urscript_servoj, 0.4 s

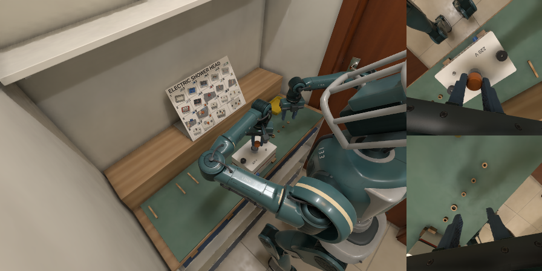R joints 86 65 -86 117 -91 91 92, 398 -280 144, 0 0 -100, -65 -76 0, 45. L joints 96 21 -84 108 -82 96 -143, 378 24 211, 0 0 -100, 77 63 0, 27. Torso joints 380. Base. Camera 48 534 936, 56 -38 -74, -66 -74 -13
servoj([1.5027, 1.1405, -1.5016, 2.0467, -1.5931, 1.5933, 1.6069]) # right
rq_move(151) # right
servoj([1.6713, 0.3652, -1.4725, 1.8788, -1.4357, 1.6699, -2.5009]) # left
rq_move(193) # left
set_torso([0.380])
set_base([0.000, 0.000, 0.0000])

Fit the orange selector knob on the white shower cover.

servoj([1.6151, 0.1878, -1.5223, 1.8075, -1.5146, 1.6146, -2.5716]) # left
rq_move(254) # left
